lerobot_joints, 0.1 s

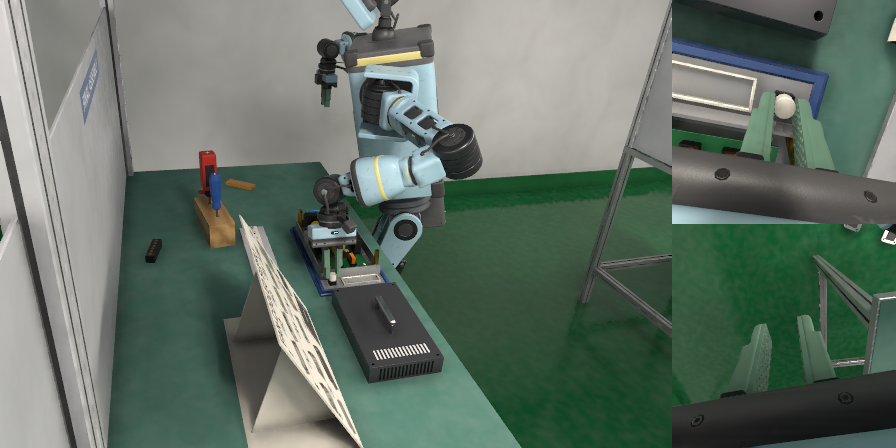R joints 97 102 -86 133 90 -88 2, 258 -450 181, 0 1 -100, -49 87 1, 24. L joints 103 129 -123 133 52 -76 -53, 88 564 44, -10 26 -96, 92 40 1, 17. Torso joints 499. Base. Camera -27 1754 806, 8 -88 -46, -99 -13 6
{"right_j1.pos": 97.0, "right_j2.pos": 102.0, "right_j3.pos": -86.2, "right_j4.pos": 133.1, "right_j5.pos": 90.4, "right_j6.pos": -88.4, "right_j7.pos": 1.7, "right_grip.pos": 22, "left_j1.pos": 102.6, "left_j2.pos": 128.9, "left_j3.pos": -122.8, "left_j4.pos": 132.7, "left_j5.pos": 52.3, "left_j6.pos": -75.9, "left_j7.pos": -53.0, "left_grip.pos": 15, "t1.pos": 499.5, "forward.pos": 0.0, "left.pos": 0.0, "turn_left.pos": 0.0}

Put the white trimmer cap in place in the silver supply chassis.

{"right_j1.pos": 97.1, "right_j2.pos": 101.8, "right_j3.pos": -86.0, "right_j4.pos": 133.2, "right_j5.pos": 90.5, "right_j6.pos": -88.5, "right_j7.pos": 1.9, "right_grip.pos": 22, "left_j1.pos": 102.7, "left_j2.pos": 128.7, "left_j3.pos": -123.5, "left_j4.pos": 132.0, "left_j5.pos": 52.5, "left_j6.pos": -74.9, "left_j7.pos": -53.2, "left_grip.pos": 0, "t1.pos": 499.1, "forward.pos": 0.1, "left.pos": 0.0, "turn_left.pos": 0.0}
